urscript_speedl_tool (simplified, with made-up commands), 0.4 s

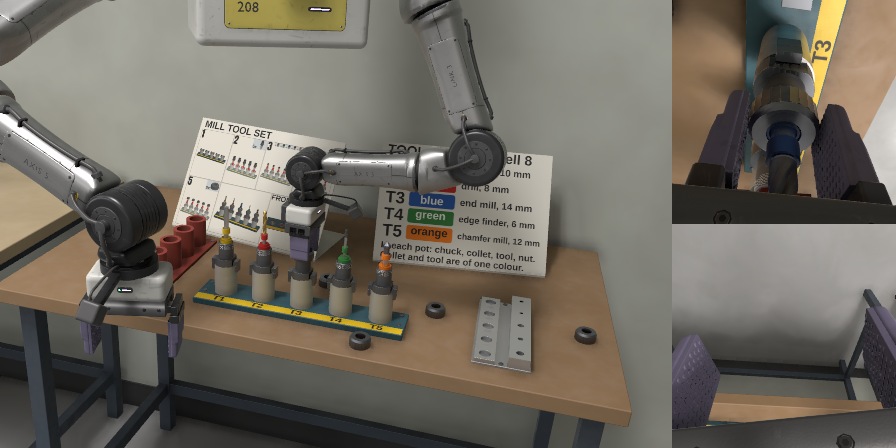R -230 496 781, 0 100 0, -100 0 -2, 94. L -29 594 1310, 0 100 0, -31 0 -95, 43. Base. Camera 736, 2 38 93, 100 -6 0

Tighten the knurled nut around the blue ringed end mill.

right: speedl(in_tool([0.000, 0.000, 0.000, 0.00, 0.00, 0.00]), a=5)
right: rq_move(0)
left: speedl(in_tool([0.000, 0.000, 0.000, 0.00, 0.00, 0.32]), a=5)
left: rq_move(170)
set_base([0.000, 0.000, 0.000])
